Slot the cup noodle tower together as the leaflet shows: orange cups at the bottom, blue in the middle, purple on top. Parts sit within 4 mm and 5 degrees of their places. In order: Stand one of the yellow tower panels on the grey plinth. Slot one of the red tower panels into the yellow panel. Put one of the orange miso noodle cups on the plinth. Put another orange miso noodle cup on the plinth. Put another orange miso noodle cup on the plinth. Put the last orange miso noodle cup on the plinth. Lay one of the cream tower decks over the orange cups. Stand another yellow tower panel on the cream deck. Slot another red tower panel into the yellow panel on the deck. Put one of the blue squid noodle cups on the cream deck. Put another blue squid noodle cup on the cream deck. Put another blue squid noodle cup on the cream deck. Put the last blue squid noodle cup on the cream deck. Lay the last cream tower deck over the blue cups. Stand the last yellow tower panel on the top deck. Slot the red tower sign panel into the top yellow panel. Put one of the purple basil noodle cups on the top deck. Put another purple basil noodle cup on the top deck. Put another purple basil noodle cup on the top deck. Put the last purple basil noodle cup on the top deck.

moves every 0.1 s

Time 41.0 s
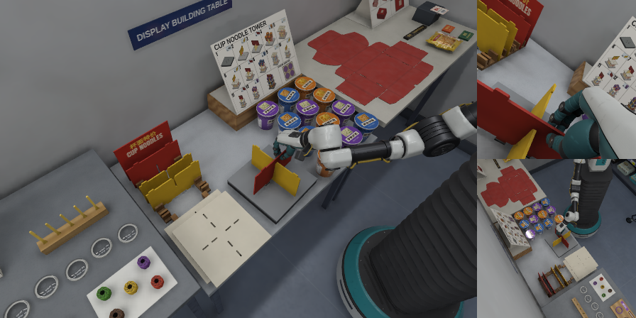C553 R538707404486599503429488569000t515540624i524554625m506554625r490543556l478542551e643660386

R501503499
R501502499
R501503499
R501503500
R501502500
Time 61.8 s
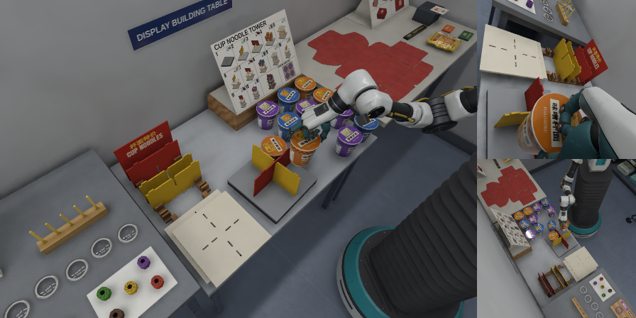C553 R558679399500600500401500489045t517514625i520535572m503613624r490540566l478539560e655662410

hold
hold
hold
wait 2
R503508500
R503521501
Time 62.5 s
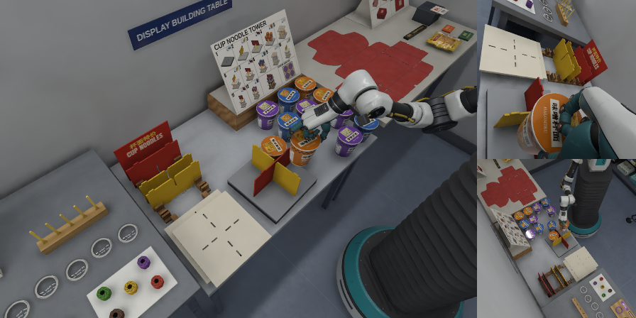C553 R559681400500600500401500489045t517514625i520535572m503613624r490540566l478539560e656663410

R503533501
R502539500
R501541499
R501541499
R501536499
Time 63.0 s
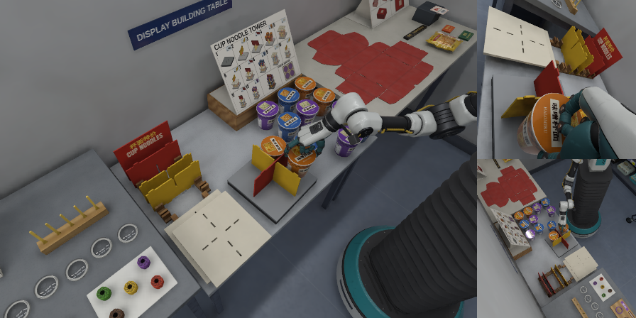C553 R559702400500600500401500489045t517514625i520535572m503613624r490540566l478539560e662666406

R501530499
R501522499
R501514500
R501506499
R501500499
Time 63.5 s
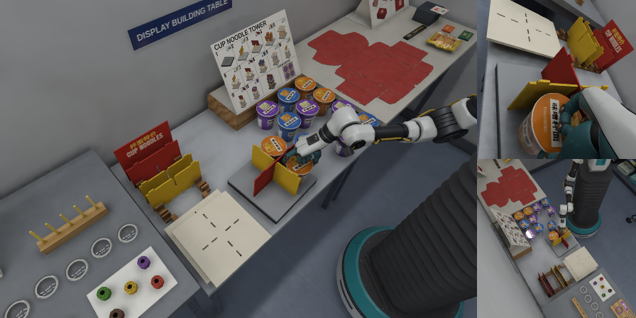C553 R559714400500600500401500489045t517514625i520535572m503613624r490540566l478539560e663667404

hold
hold
hold
Rt496491500m500509498
Rt495482499m500515495
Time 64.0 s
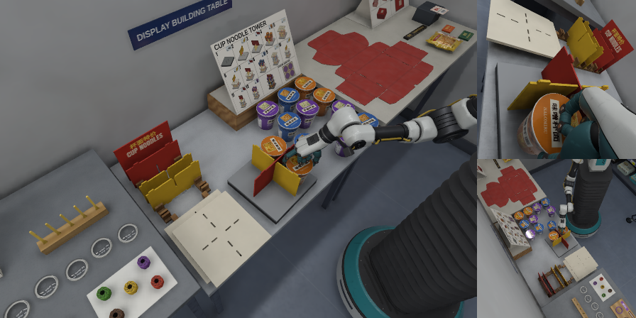C553 R559714400500600500401500489051t515510625i520535572m503617623r490540566l478539560e663667404

Rt495480498m500515494
Rt498490499m500510496
Rt500503500m500501500
Rt501508501m501497502
Rm501496502
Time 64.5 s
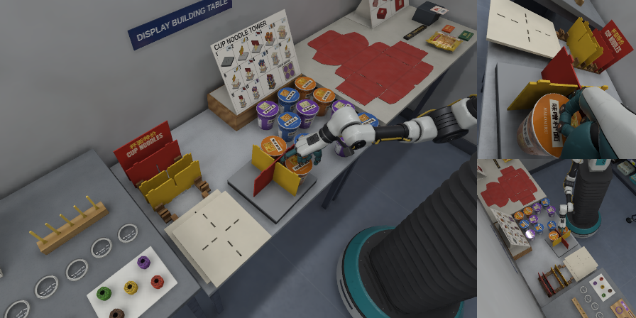C553 R559713400499600500401499489064t513502624i520535572m504627620r490540566l478539560e663667404

Rt500504500
hold
Rm500499501
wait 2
R501494499
R501489499
R501482500
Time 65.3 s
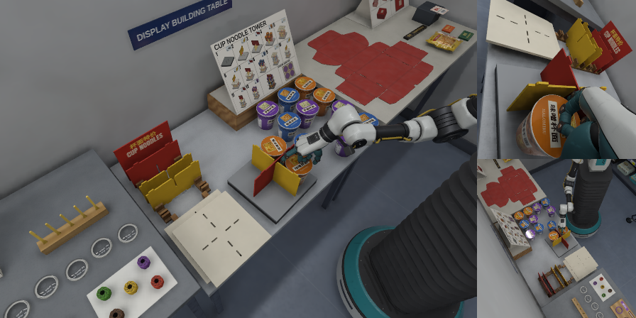C553 R559712400499600500401499489060t513505624i520535572m504625621r490540566l478539560e663667404

R501477501500501499500
R503472506501507499500
R505471511501513500500
R506478517501517500500
R506487523501518499500
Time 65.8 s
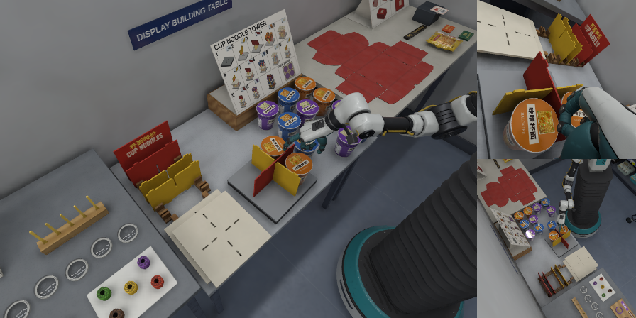C553 R561699405500600501400500506060t513505624i520535572m504625621r490540566l478539560e663666408

R506496529501518499500
R506502533501519499500
R506506534501519499500
R506507535501518499500
R507507535501518499500
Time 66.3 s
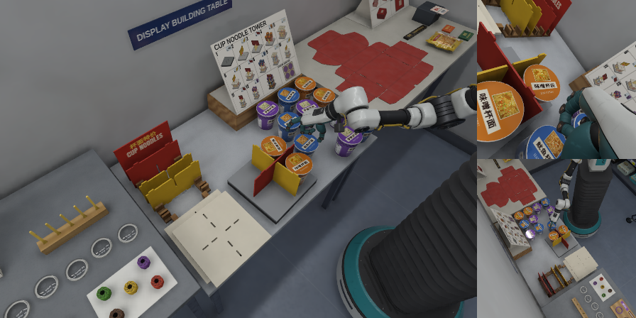C553 R564701423502600502408502540060t513505624i520535572m504625621r490540566l478539560e665664416

R508507535501519499500
R508506535501519499500
R508505534501518499500
R509504533501518499500
R510503533501518499500
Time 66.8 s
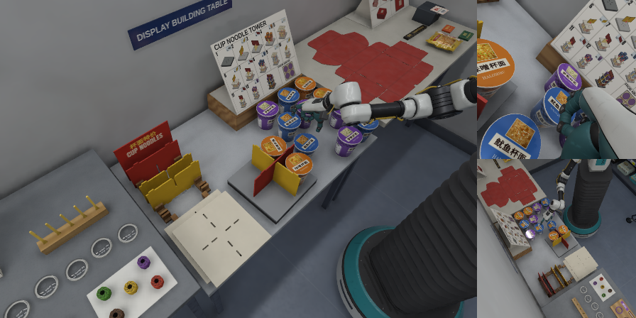C553 R568705442505600501428503569060t513505624i520535572m504625621r490540566l478539560e665660423

R511502533501518500500
R512503532501519500500
R512503532501519500500
R513503532500518500500
R514503531500518500500
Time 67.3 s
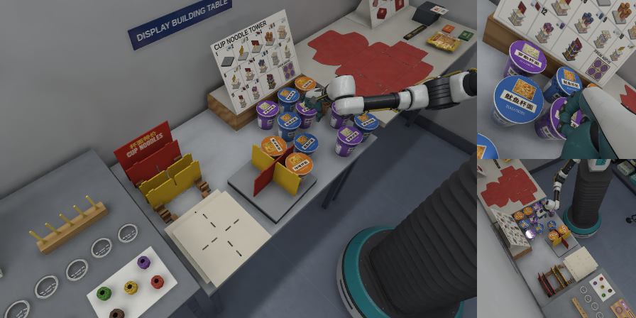C553 R574707461505600500456503590060t513505624i520535572m504625621r490540566l478539560e664656429

R515502530501518500500
R515502530501518501500
R516502531501519501500
R517502531500519501500
R517501530501518501500
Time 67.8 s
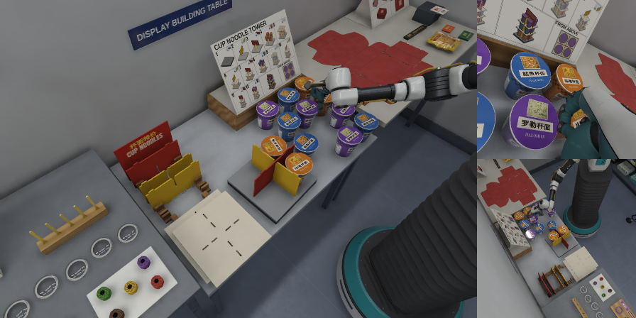C553 R582709478503600499489502599060t513505624i520535572m504625621r490540566l478539560e663652435

R519501529501518501500
R520500529501518501500
R519500527501518501500
R518499525501517501500
R515499518501512500500
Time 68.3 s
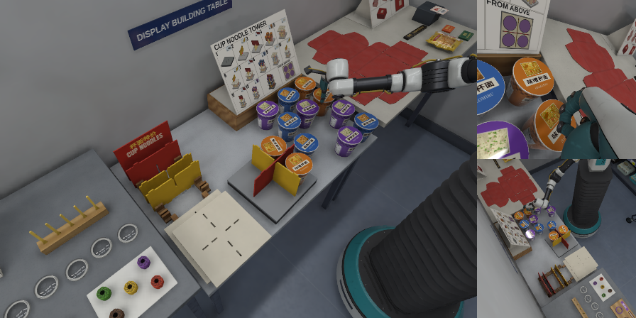C553 R592711494501600499523501597060t513505624i520535572m504625621r490540566l478539560e661648439

R511498513501508500500
R506498506
R503498500500502500500
R501498498
hold
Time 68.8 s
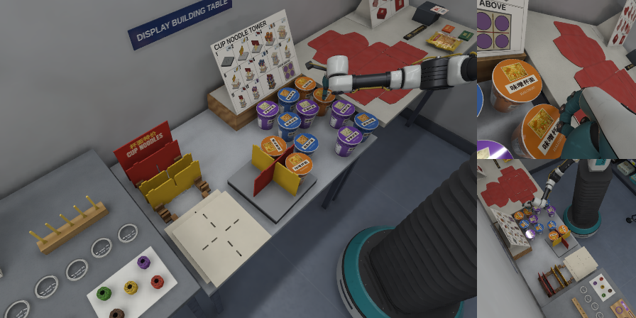C553 R595711498501600499531500595060t513505624i520535572m504625621r490540566l478539560e661647440

R500499499
R501506498
R501513498501500501500
R501516498
R501515498
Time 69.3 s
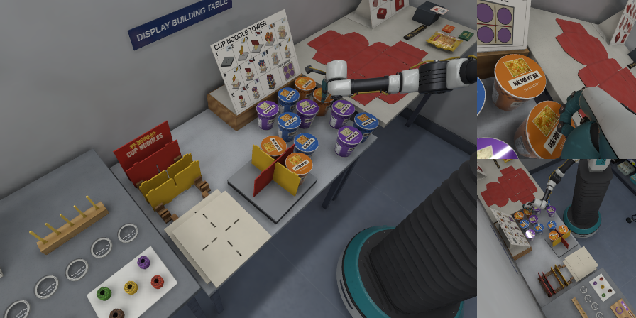C553 R595716498500600500531500595060t513505624i520535572m504625621r490540566l478539560e659648437

R501513498
R501509499
R501504499
hold
R501498499
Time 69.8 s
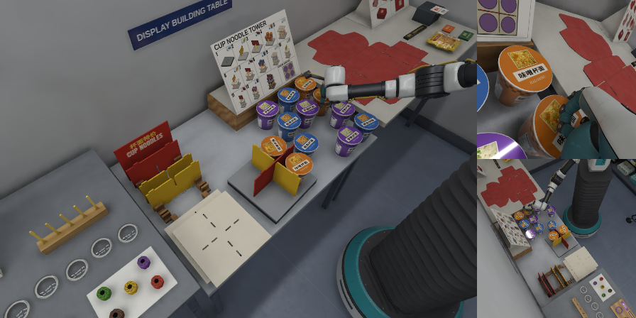C553 R595721497500600500531500595060t513505624i520535572m504625621r490540566l478539560e656650434

hold
Rt501509500m500491503
Rt502510500m500489504
Rm500490503
Rm500492501
Rt501505500m500492501
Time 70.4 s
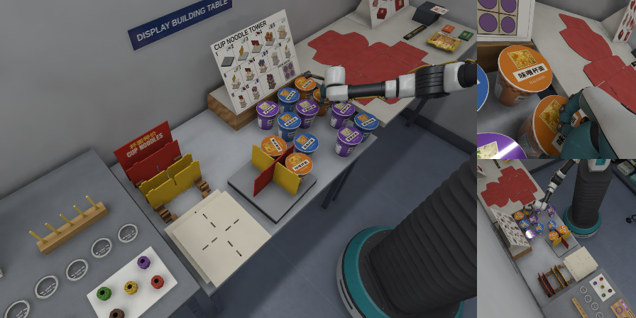C553 R595721497500600500531500595048t515511624i520535572m504614624r490540566l478539560e656650433

Rt501508500m500490501
Rt501511500m500488502
Rt501514500m500486502
Rt501517499m500484503
Rt501519498m501485503
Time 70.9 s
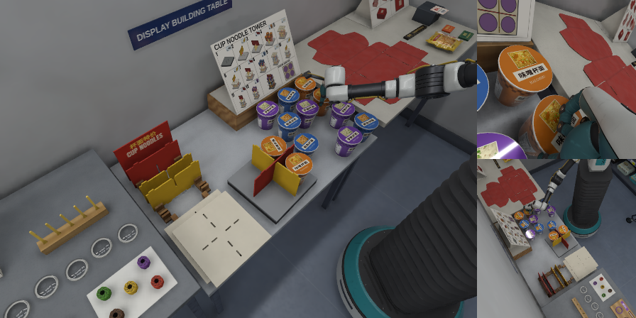C553 R595721497500600500531500595046t517513625i520535572m503612624r490540566l478539560e656650433

hold
hold
hold
hold
R501496499
hold
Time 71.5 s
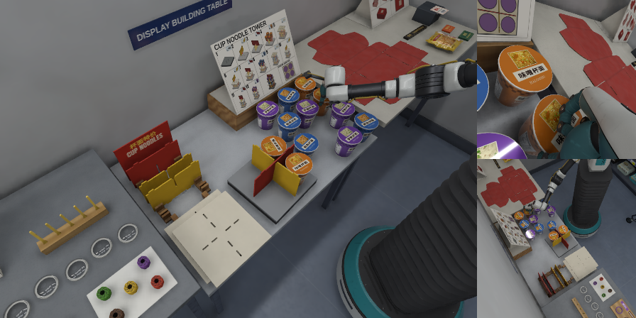C553 R595721497500600500531500595045t517514625i520535572m503613624r490540566l478539560e656650434

hold
hold
R501495499
R501491498
R501485498
